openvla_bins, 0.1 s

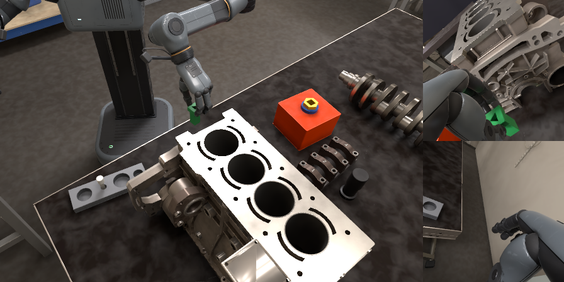R -603 -96 859, -3 63 77, 10 77 -63, 96, tips 17 -13 122, 29 106 123, 6 107 125, -18 107 121. L -49 -98 911, -2 63 78, -70 -57 44, 24, tips 16 -27 123, 25 -67 125, 6 -67 125, -14 -42 56. Camera 1568, 3 -63 -77

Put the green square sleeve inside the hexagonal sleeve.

128 128 128 128 128 128 255 128 128 128 128 128 128 128 128 128 128 128 128 143 118 134 127 129 130 26 128 128 128 128 128 128 128 128 128 128 128 128
